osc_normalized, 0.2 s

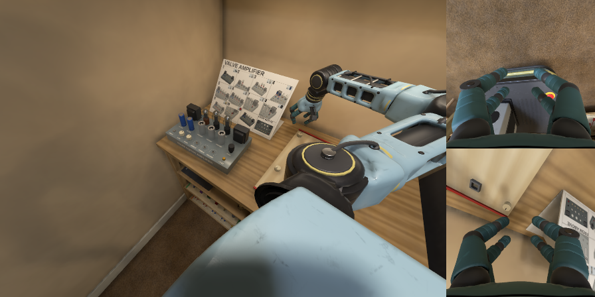R 214 -699 961, 11 -26 -96, 82 57 -6, 34, tips 18 -25 131, 19 25 131, -19 25 131, -19 -26 131. L 50 316 418, -10 0 -100, 98 -17 -10, 40, tips 19 28 131, 19 -28 131, -19 -28 131, -19 27 131. Base. Head -47 50. Camera 102 -58 1398, 44 -47 -77, -73 -68 0

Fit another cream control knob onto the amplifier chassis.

[-0.059, -0.176, -0.114, -0.018, -0.053, -0.185, 0.38, 0.000, 0.000, 0.000, 0.000, 0.000, 0.000, 0.000, 0.000, 0.000, 0.000, 0.000, 0.000, 0.000, 0.000, 0.000, 0.000, 0.000, 0.000, 0.28, 0.000, 0.000, 0.000, 0.000, 0.000, 0.000, 0.000, 0.000, 0.000, 0.000, 0.000, 0.000, 0.000, 0.000, 0.000, 0.000, 0.000]
